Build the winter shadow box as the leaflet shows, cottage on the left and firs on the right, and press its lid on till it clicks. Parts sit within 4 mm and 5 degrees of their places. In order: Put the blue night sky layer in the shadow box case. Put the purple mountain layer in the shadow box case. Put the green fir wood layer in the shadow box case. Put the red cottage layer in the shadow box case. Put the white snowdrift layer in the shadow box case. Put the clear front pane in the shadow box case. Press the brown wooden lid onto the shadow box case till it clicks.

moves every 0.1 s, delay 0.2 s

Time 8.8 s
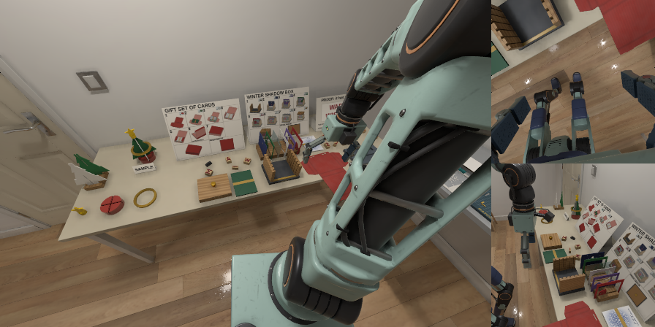C550 R574616351500600500600500504138e540503283

hold
B505498494
B516494479
B530488462
B539484450
B541483448
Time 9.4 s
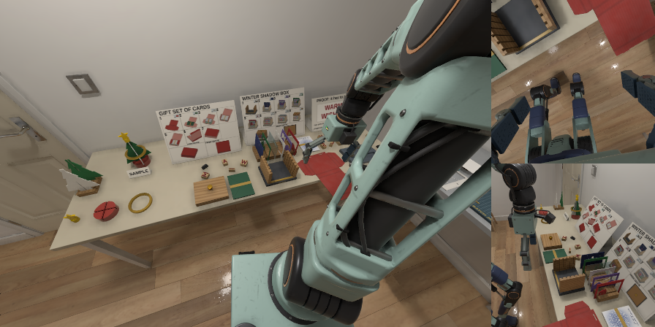C550 R574616351501600500600499504138e541503283

B534486456
B521492473
hold
hold
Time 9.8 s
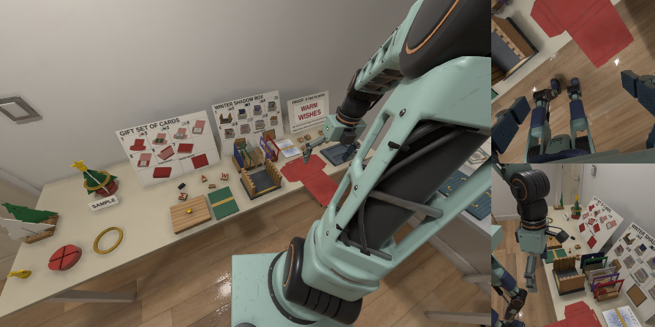C550 R574617351500600500600500504138e539503281

hold
hold
hold
hold
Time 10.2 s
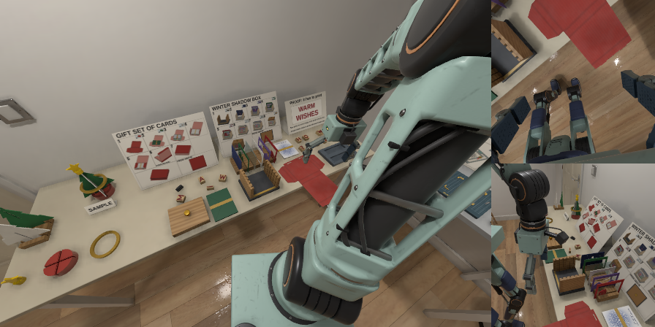C550 R574616351500600500600500504138e540503283

R492502504500499500460
R483504510500498500460
R472507515500497500460
R464509519500495500460
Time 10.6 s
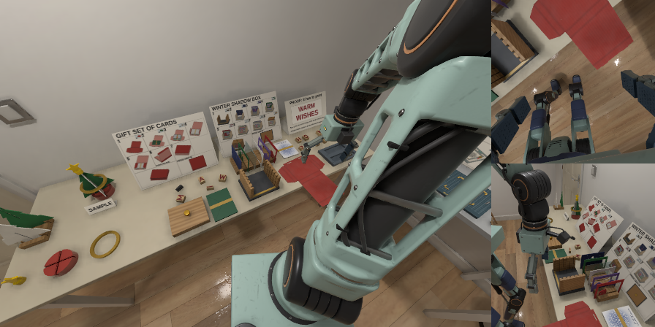C550 R572617353500600500600500505135e540503283

R459510522500495500460
R457510523500495500460
R457511523500495500460
R457511524500494501460
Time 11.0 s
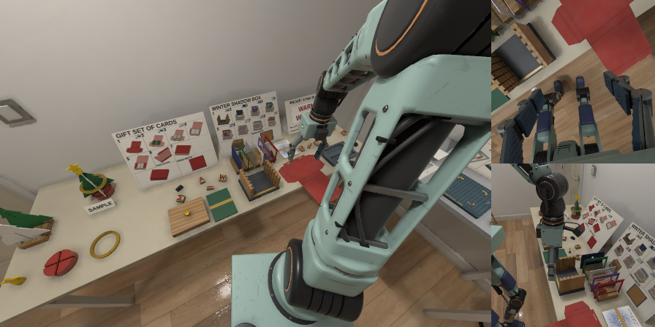C550 R556621361501600500599499512098e538504288

R457511523500494501460
R457510523501495500460
R457510523501495500460
R457510523501495501473
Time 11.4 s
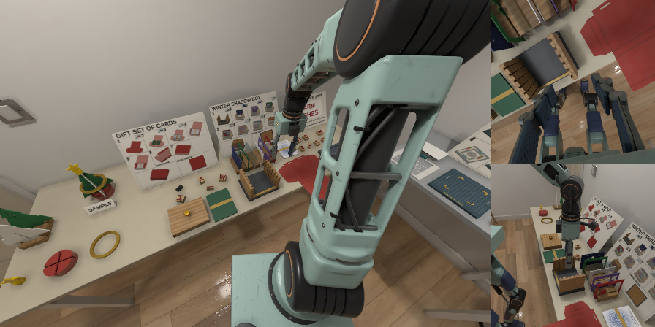C550 R537626372501600499598499520054e534508297

R457510523501495501500
R458510523501495500500
R457511523500494500500
R458511523500494501500
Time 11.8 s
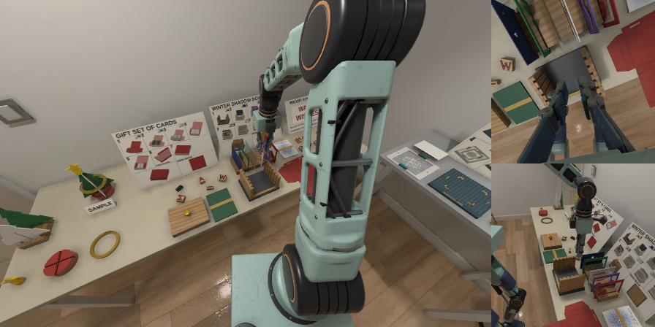C550 R518630382501600500596499527020e529513307

R457510524501495501500
R458511523501495500500
R461516520501495500500
R469521517501496501500
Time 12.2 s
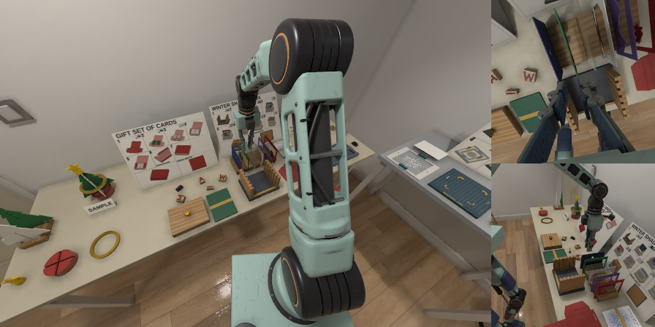C550 R502634392501600499594500534020e521522318

R482521511501498501500
R493519504
R499511500
hold
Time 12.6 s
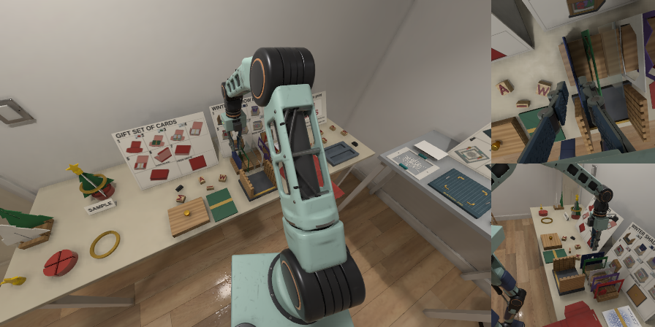C550 R488642399501600499592499540020e515531326

hold
hold
R501506502
R502512503
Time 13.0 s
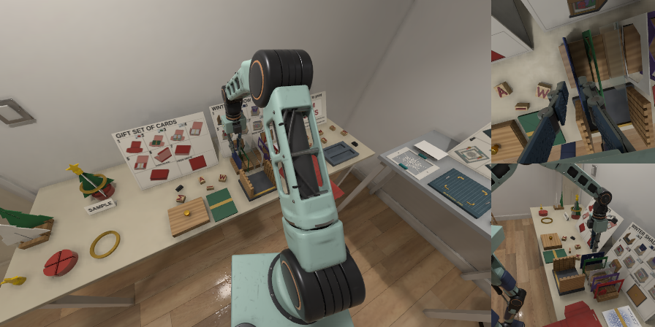C550 R488645399501600500592499540020e514532327

R502516502
R500517500
R499515499
R499513500
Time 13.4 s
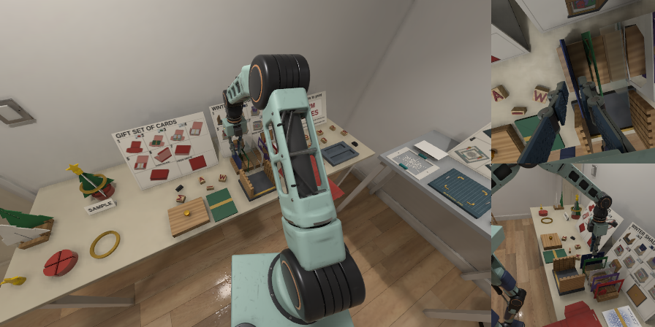C550 R488649400501600500592500540020e514535329

R500507500
R500502500
hold
hold
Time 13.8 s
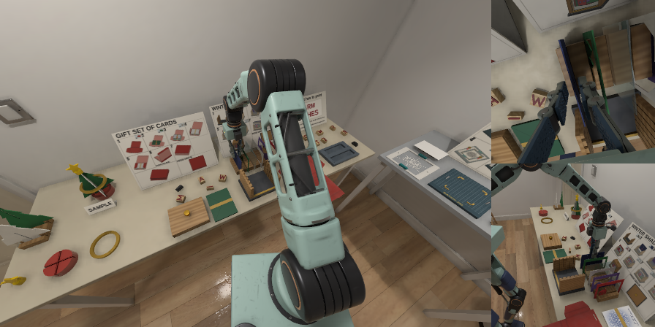C550 R488655400501600500592499540020e513537331

R500500500500500500480
hold
hold
hold
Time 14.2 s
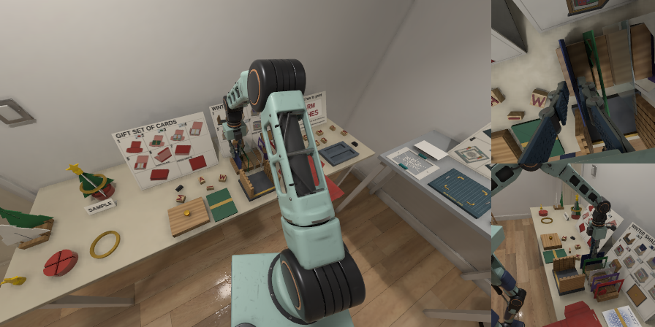C550 R488655400501600500592499540013e513537331

hold
hold
R500498500
R500490500
